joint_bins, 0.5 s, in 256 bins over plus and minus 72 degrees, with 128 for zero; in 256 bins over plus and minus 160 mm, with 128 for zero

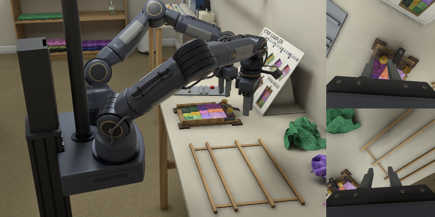R joints 27 38 52 84 -48 83 -106, 510 -214 1016, 0 0 -100, -66 -75 0, 37. L joints 1 52 25 70 -41 72 -136, 581 116 935, 0 0 -100, 20 -98 0, 34. Torso joints 508. Base. Camera -131 -1337 1629, 26 86 -43, 95 -30 -1

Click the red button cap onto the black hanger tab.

128 128 128 128 128 128 128 86 137 124 114 120 139 127 189 66 127 128 128 128
